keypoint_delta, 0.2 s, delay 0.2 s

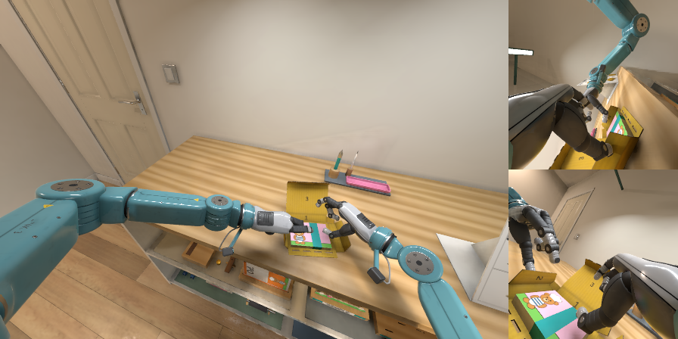R 206 440 323, -54 69 48, -22 -67 71, 41, tips 15 8 117, 15 85 118, 6 43 74. L 114 432 272, 65 72 24, -76 58 30, 50, tips 12 -2 124, 15 -90 125, 6 -44 75. Base. Head 12 38. Camera 507, 0 62 79, 100 0 0

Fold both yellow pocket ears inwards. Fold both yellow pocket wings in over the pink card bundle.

R501507492494485523527495523t500500500i500500500m500500500 L543513449439476584476512558t503511499i500489500m500500500 B500500500 E499500
